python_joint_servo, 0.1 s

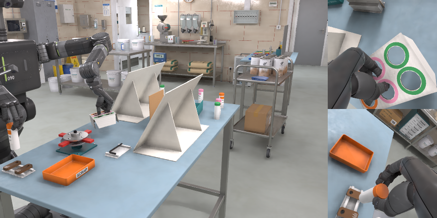R joints 50 78 -38 134 -120 85 -120, 387 -328 1042, -1 0 -100, 98 -18 -1, 23, tips 15 27 124, 23 64 126, 6 66 125, -10 43 56, -22 42 51. L joints 102 27 -112 103 81 -81 125, 447 103 944, -23 -24 -94, -63 -71 33, 0, tips 15 -42 124, 17 -53 124, 6 -45 63, -10 -43 56, -22 -41 51. Torso joints 329. Base. Camera 1208 -985 1380, -36 88 -30, 93 37 -1
right.servo_j([0.868, 1.370, -0.670, 2.331, -2.096, 1.479, -2.099])
right.gripper.move(0.023)
right.move_thumb(0.015, 0.027, 0.124)
right.move_index(0.023, 0.064, 0.126)
right.move_middle(0.006, 0.066, 0.125)
right.move_ring(-0.010, 0.043, 0.056)
right.move_little(-0.022, 0.042, 0.051)
left.servo_j([1.783, 0.472, -1.963, 1.799, 1.418, -1.419, 2.177])
left.gripper.move(0.000)
left.move_thumb(0.015, -0.042, 0.124)
left.move_index(0.017, -0.053, 0.124)
left.move_middle(0.006, -0.045, 0.063)
left.move_ring(-0.010, -0.043, 0.056)
left.move_little(-0.022, -0.041, 0.051)
torso.move(0.329)
base.move(0.000, 0.000, 0.000)

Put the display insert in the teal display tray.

right.servo_j([0.859, 1.371, -0.676, 2.331, -2.105, 1.470, -2.096])
right.gripper.move(0.008)
right.move_thumb(0.016, 0.043, 0.120)
right.move_index(0.022, 0.057, 0.124)
right.move_middle(0.006, 0.057, 0.122)
right.move_ring(-0.010, 0.042, 0.056)
left.servo_j([1.832, 0.480, -1.933, 1.816, 1.472, -1.461, 2.161])
left.move_thumb(0.016, -0.047, 0.123)
left.move_index(0.018, -0.049, 0.123)
left.move_middle(0.006, -0.044, 0.064)
left.move_ring(-0.010, -0.042, 0.057)
left.move_little(-0.021, -0.040, 0.052)
torso.move(0.332)
